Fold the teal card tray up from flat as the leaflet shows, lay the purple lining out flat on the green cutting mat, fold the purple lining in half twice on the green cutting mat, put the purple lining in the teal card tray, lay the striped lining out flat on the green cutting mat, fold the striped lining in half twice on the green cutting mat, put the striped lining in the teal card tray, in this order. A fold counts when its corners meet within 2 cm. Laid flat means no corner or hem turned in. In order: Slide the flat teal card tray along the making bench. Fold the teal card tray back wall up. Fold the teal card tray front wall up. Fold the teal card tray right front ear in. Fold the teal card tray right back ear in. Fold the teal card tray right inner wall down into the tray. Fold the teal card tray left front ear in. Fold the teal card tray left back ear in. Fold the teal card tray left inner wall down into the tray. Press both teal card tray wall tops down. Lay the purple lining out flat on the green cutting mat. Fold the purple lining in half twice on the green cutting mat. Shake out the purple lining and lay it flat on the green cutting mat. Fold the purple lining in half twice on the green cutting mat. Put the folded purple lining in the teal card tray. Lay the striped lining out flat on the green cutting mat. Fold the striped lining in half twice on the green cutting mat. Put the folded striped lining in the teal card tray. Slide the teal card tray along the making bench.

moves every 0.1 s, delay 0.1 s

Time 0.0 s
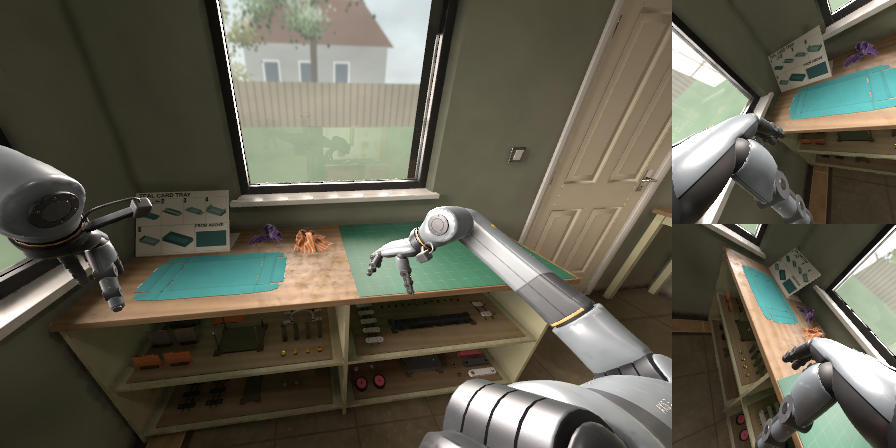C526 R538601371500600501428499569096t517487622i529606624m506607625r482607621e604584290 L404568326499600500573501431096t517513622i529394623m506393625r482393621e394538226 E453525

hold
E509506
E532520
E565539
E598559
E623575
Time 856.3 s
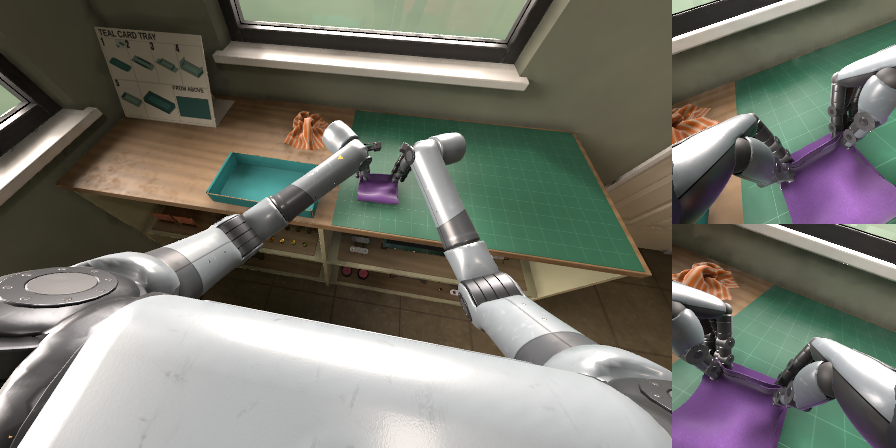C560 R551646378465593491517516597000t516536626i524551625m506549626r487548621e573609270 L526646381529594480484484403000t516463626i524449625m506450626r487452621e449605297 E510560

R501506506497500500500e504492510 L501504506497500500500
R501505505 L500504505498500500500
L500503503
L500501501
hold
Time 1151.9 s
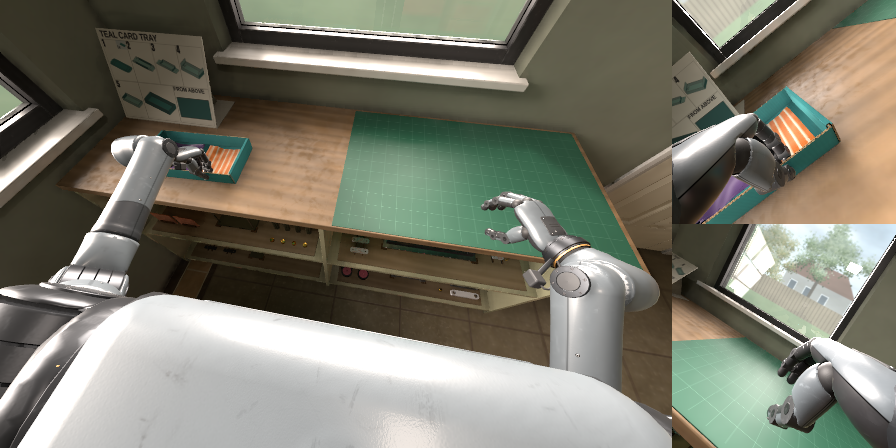C560 R592615316483585550500450586041t517518623i526576625m506576625r485576621e576612191 L389646382505600503482504402000t518462623i524447625m506447624r487448621e397598271 E510560

L491499504
L494499503
L497500501
hold
hold
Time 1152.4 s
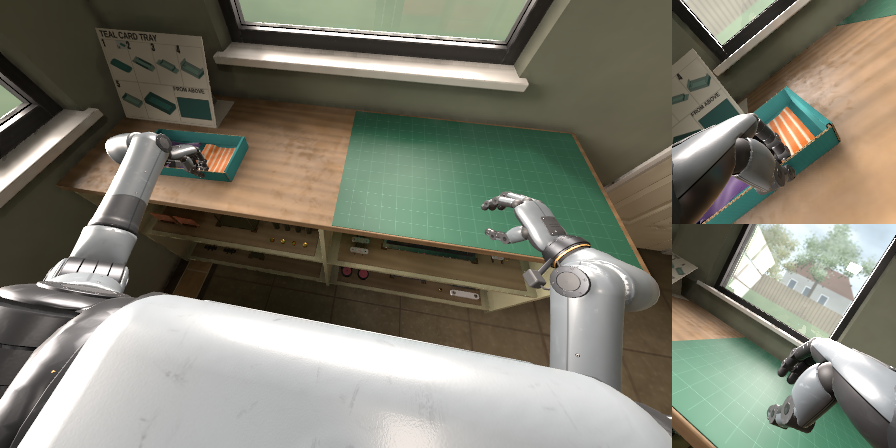C560 R592615316483585550500450586041t517518623i526576625m506576625r485576621e576612191 L386646383505600503482504402000t518462623i524447625m506447624r487448621e397597273 E510560

hold
L500501500t501493498i500504499r500501499
Lt500498500i500501500m500501500r500501500
L500501500t500501500i500499500m500499500r500499500
L500501500t500501500i500498500m500498500
Lt500501500i500498500m500497500r500498500
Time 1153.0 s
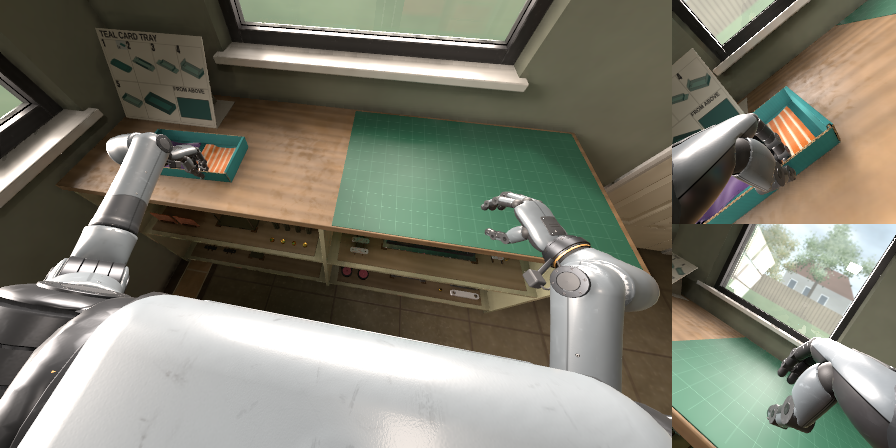C560 R592615316483585550500450586041t517518623i526576625m506576625r485576621e576612191 L386647383504600503482504402001t517464624i524446625m506446624r487448621e397597273 E510560

Lt500502500i500497500m500497500r500497500
L500499500t500506500i501493500m500494500r499492500
L500498500t500511500i501488500m500489501r499491500
L500495500t500508500m500490501r499492500
L500492500r499491500
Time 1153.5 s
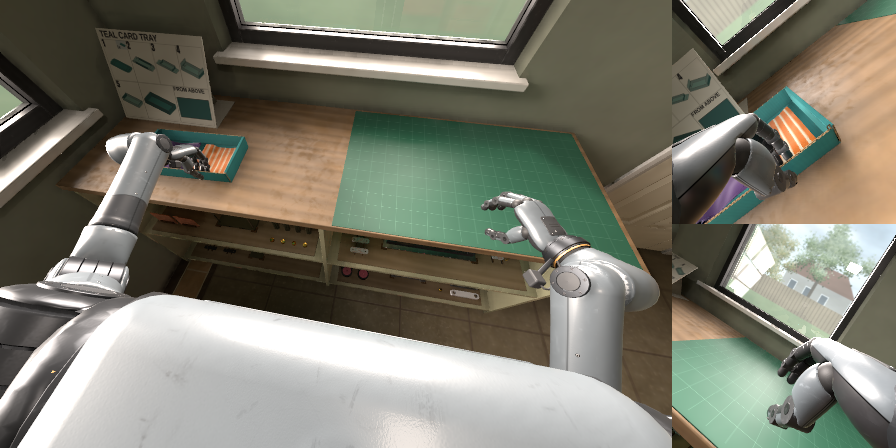C560 R592615316483585550500450586041t517518623i526576625m506576625r485576621e576612191 L386646383504600503482504402022t517473624i525434625m506435625r486438621e397597273 E510560

L500489500m500497500
L500485500
L500481500
L501478500
L500477500
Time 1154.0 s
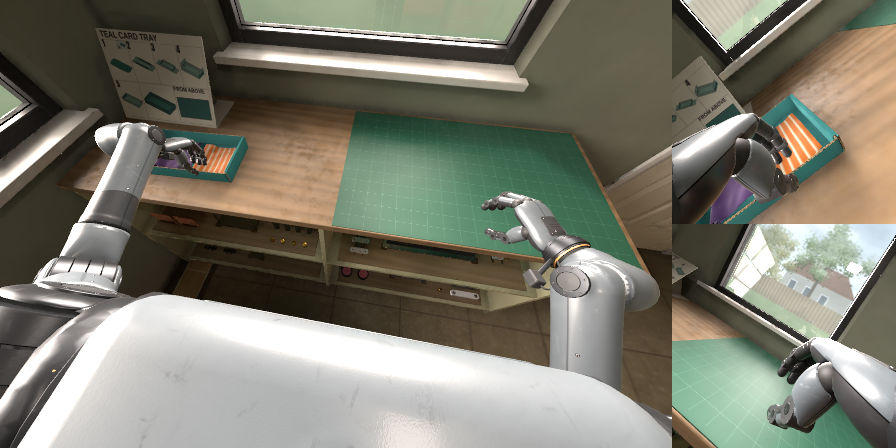C560 R592615316483585550500450586041t517518623i526576625m506576625r485576621e576612191 L386637384504600503482504402026t517474624i525432625m506432625r485432621e395595272 E510560

L500479500
L500487500
hold
hold
L500500500
L500499500t500502500i500498500m500498500r500498500
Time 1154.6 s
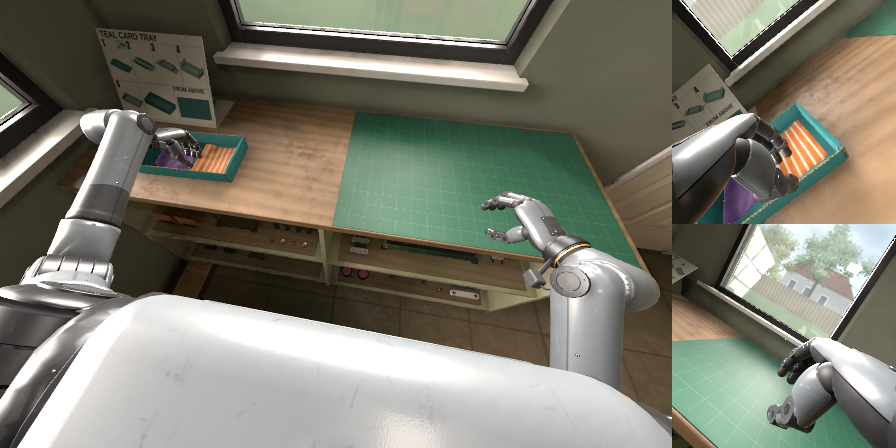C560 R592615316483585550500450586041t517518623i526576625m506576625r485576621e576612191 L386631383504600503482504402026t517474624i525432625m506432625r485432621e393593272 E510560

L501495497500499500500t500508500i501492500m500493500r499493500
L502490493501498500500t500513500i501487500m500487500r499488500
L503486489501496499500t500517500i502484500m500485500r499487501
L504483487501495499500t500518500i502483500m500484500r499485501
L506481485502495499500t500519500i502483500m500482500r498482500
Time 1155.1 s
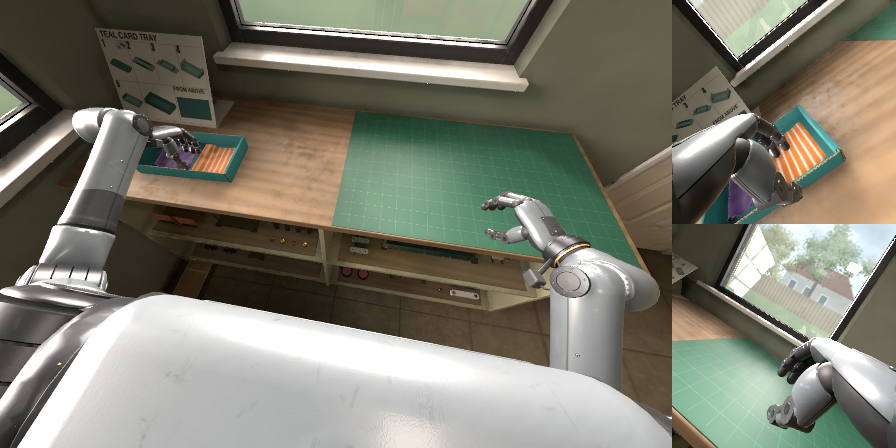C560 R592615316483585550500450586041t517518623i526576625m506576625r485576621e576612191 L387626380505600504486505401055t517489624i527417625m506418625r484418621e392593269 E510560

L506481482502494499500t500516500i501486500m500481500r499484499
L507482478502493498500t500515498i501485498m500483500r499486499
L508484476502493498500
L509486474502493499500r499494500
L510487474502493499500r500495500
